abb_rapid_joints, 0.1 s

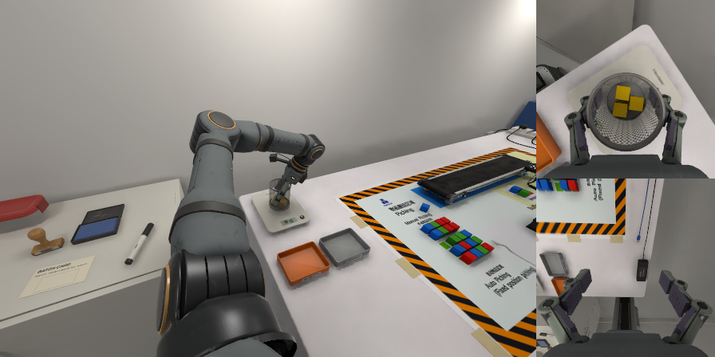R joints 111 -21 4 8 -114 23, 606 8 319, 0 0 -100, 0 -100 0, 106. L joints -23 107 83 92 -91 144, 342 628 78, -40 25 -88, 53 85 0, 78. Torso joints 546. Camera 88 85 550, 31 77 -56, 93 -38 0
T_ROB_R: MoveAbsJ [111.0,-21.0,4.4,8.1,-113.9,23.0], vmax, fine, tool0;
T_ROB_R: g_MoveTo 105.9;
T_ROB_L: MoveAbsJ [-23.1,107.0,82.6,92.4,-91.4,143.6], vmax, fine, tool0;
T_ROB_L: g_MoveTo 77.6;
Set_torso [546.1];

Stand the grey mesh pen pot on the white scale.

T_ROB_R: MoveAbsJ [111.2,-21.0,4.1,8.1,-113.8,23.0], vmax, fine, tool0;
T_ROB_R: g_MoveTo 106.0;
T_ROB_L: MoveAbsJ [-24.4,107.5,82.5,93.0,-90.1,143.8], vmax, fine, tool0;
T_ROB_L: g_MoveTo 68.0;
